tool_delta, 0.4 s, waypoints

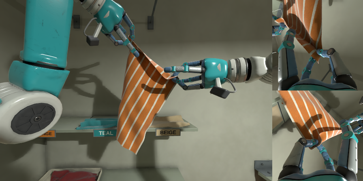R 132 -35 312, -80 4 60, 7 -98 16, 0, tips 0 -8 120, 75 0 122, 0 3 118, -76 0 121. L -22 -161 330, 56 34 76, -77 54 32, 0, tips 0 5 120, 75 0 122, 0 -3 119, -83 0 119. Base. Head 3 2. Camera 1338, 0 4 100, 100 0 0

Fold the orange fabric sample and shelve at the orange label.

R501528500508501496500t500521484i500500500m500474475r500500500 L494508488497493472500t500478482i500500500m500528473r499500498 B500500500 E500500
